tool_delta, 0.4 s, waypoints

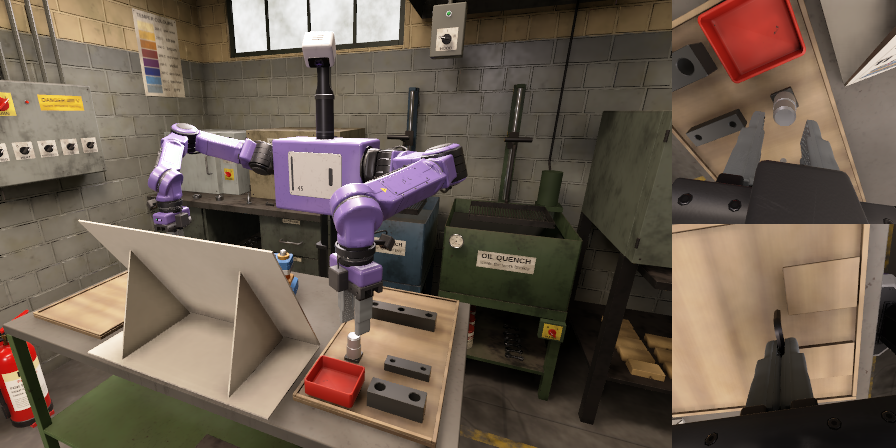R -476 390 977, 2 100 0, 33 0 94, 5. L 32 364 558, 0 100 0, -55 0 83, 37. Base. Camera 453, 0 30 95, 100 1 0

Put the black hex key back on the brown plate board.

R500501506500500500502 L500500500 B500500500
